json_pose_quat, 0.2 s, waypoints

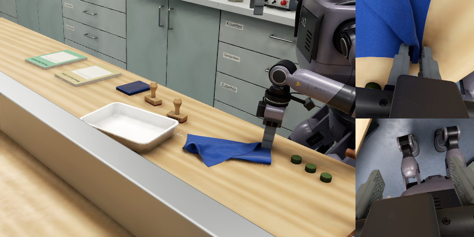R 335 65 322, 0 0 -100, 0 -100 0, 94. L 315 414 17, 7 -2 -100, -22 -98 1, 18. Camera 561 1562 610, 1 -91 -42, -100 -3 4
{"right": {"position": [0.335, 0.065, 0.322], "rotation": [0.000, 1.000, 0.000, 0.000], "gripper": 0.094}, "left": {"position": [0.315, 0.414, 0.017], "rotation": [0.008, 0.993, -0.110, 0.037], "gripper": 0.018}}

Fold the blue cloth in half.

{"left": {"position": [0.318, 0.416, 0.028], "rotation": [0.007, 0.994, -0.103, 0.037]}}
